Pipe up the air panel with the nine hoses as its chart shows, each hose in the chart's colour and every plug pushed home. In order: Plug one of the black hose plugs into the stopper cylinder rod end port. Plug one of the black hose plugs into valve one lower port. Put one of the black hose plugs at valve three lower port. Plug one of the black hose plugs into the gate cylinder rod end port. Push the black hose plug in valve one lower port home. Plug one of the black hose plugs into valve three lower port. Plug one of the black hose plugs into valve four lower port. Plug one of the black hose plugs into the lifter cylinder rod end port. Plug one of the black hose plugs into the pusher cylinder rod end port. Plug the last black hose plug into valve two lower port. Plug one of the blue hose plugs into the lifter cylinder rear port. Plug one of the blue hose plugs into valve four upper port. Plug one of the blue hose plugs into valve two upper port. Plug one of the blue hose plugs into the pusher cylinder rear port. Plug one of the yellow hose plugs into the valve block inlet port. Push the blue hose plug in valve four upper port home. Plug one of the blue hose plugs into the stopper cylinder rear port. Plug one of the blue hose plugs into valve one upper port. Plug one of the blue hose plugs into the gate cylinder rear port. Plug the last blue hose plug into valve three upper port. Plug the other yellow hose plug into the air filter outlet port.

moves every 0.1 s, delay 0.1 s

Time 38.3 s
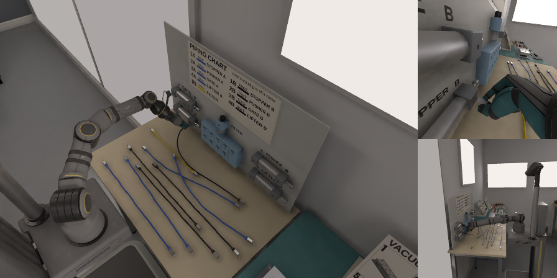C549 R474743489547581536561501421001t511529604i513548605m505537558e389695429

Rt500511496i502488496
R500498500t500513495i502486494m500500498
R501497501t500510496i502488495m500500498
R501497501t500508497i502490496m500500498
R501497501t500509497i502488496m500500498
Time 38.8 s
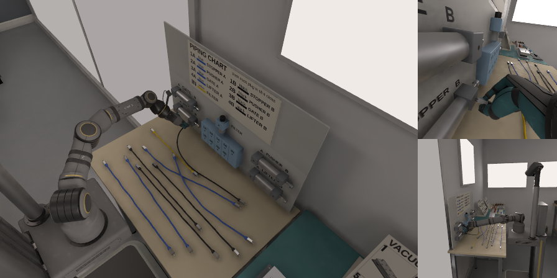C549 R474743489547581536561501420000t510530603i513548605m505537555e389695429

R501497501t501511496i503485494m500501498
R501497501t501513495i503483493
Rt502515495i503481492
Rt502516494i503479491
Rt503516494
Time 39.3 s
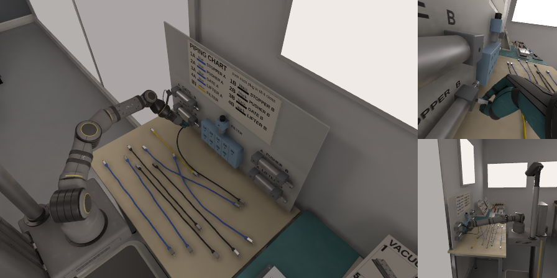C549 R474742489547581536560501420000t509532603i515548606m505538552e390695429

Ri502479490
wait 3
R501499502
hold
R502499503
R503499503
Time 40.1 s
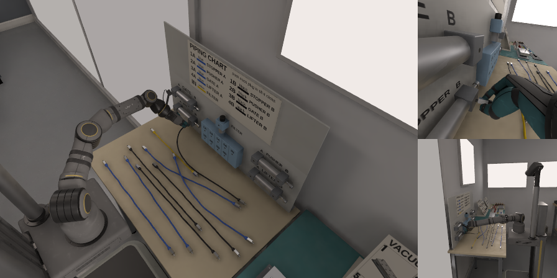C549 R474742489547581536560500420000t509532603i514548606m505538552e390695429

hold
R503500503
R503500503
Rt506515494
R502500503
